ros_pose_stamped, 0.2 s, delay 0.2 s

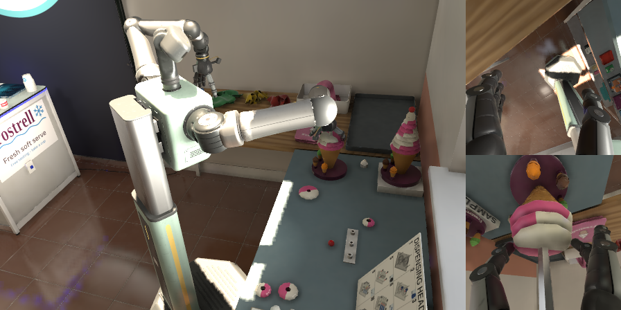R 690 -152 977, 50 19 -85, -33 94 2, 94, tips 0 -58 145, 23 86 142, 0 54 147, -23 77 145. L 347 321 1158, 0 0 -100, 0 -100 0, 126, tips 0 76 145, 23 -74 147, 0 -74 147, -23 -74 147. Base. Camera -408 -1217 1902, 40 73 -55, 84 -54 -10
right_pose: {position: {x: 0.6895, y: -0.1515, z: 0.9775}, orientation: {x: -0.161, y: 0.947, z: 0.056, w: 0.271}}
right_gripper: {position: 0.0937}
right_thumb: {thumb_x: 0.0000, thumb_y: -0.0577, thumb_z: 0.1449}
right_index: {index_x: 0.0230, index_y: 0.0863, index_z: 0.1418}
right_middle: {middle_x: 0.0000, middle_y: 0.0537, middle_z: 0.1469}
right_ring: {ring_x: -0.0230, ring_y: 0.0774, ring_z: 0.1451}
left_pose: {position: {x: 0.3468, y: 0.3208, z: 1.1579}, orientation: {x: 1.000, y: -0.001, z: -0.002, w: 0.001}}
left_gripper: {position: 0.1261}
left_thumb: {thumb_x: 0.0000, thumb_y: 0.0757, thumb_z: 0.1449}
left_index: {index_x: 0.0230, index_y: -0.0741, index_z: 0.1465}
left_middle: {middle_x: 0.0000, middle_y: -0.0741, middle_z: 0.1465}
left_ring: {ring_x: -0.0230, ring_y: -0.0741, ring_z: 0.1465}
base: {forward: 0.0000, left: 0.0000, turn_left: 0.000}

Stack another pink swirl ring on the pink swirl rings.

right_pose: {position: {x: 0.6861, y: -0.1535, z: 0.9832}, orientation: {x: -0.160, y: 0.947, z: 0.056, w: 0.271}}
right_gripper: {position: 0.0952}
right_thumb: {thumb_x: 0.0000, thumb_y: -0.0599, thumb_z: 0.1449}
right_index: {index_x: 0.0230, index_y: 0.0852, index_z: 0.1428}
right_middle: {middle_x: 0.0000, middle_y: 0.0533, middle_z: 0.1468}
right_ring: {ring_x: -0.0230, ring_y: 0.0783, ring_z: 0.1452}
left_pose: {position: {x: 0.3472, y: 0.3208, z: 1.1578}, orientation: {x: 1.000, y: -0.001, z: -0.002, w: 0.001}}
base: {forward: 0.0000, left: -0.0002, turn_left: 0.000}
